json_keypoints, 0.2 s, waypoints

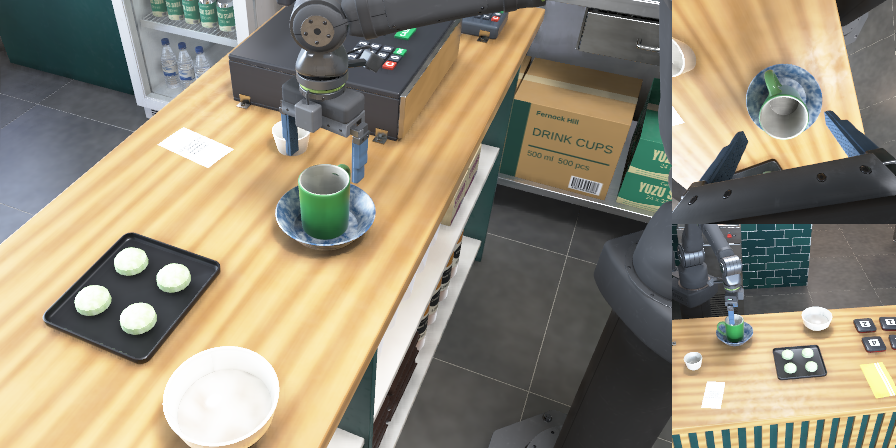R 538 -255 138, 0 0 -100, -57 82 0, 110. Camera 791 494 729, -25 -69 -67, -94 35 -1
{"arm": {"points": [537.5, -254.4, 257.6, 574.7, -307.9, 137.7, 500.4, -201.4, 137.4]}}

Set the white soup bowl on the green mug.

{"arm": {"points": [562.3, -203.2, 285.7, 597.8, -254.6, 165.7, 526.5, -152.1, 165.7]}}
